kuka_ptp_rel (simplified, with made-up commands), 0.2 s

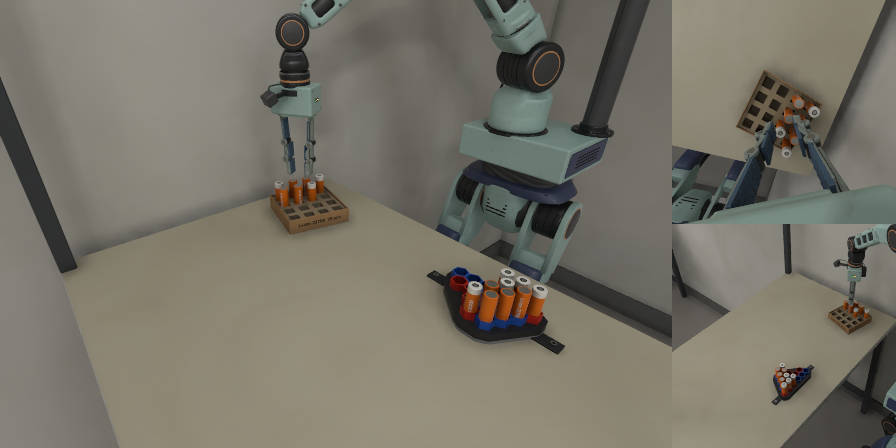R joints 20 38 -10 91 7 52 -64, 510 -250 129, -1 0 -100, 52 -85 0, 32. Torso joints 407. Base. Camera 978 472 462, -54 -68 -50, -78 62 0

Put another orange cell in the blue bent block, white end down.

PTP_REL {A1 1.07, A2 1.67, A3 0.18, A4 -0.62, A5 0.25, A6 -1.08, A7 -1.01}
